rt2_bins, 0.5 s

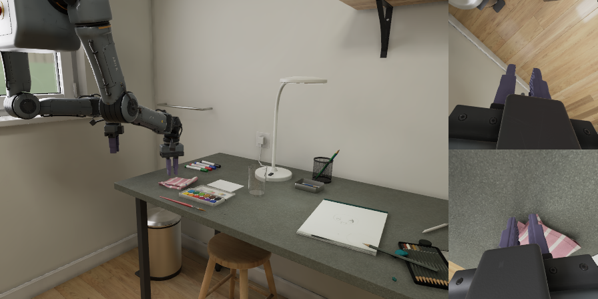R 470 -80 781, 0 0 -100, 88 -48 0, 18. L 390 231 845, 0 0 -100, -79 -62 0, 24. Base. Camera -415 -1075 1199, 76 61 -23, 63 -78 1

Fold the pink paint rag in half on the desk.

0 130 126 114 125 123 128 206 128 128 128 128 128 128 190 128 128 128
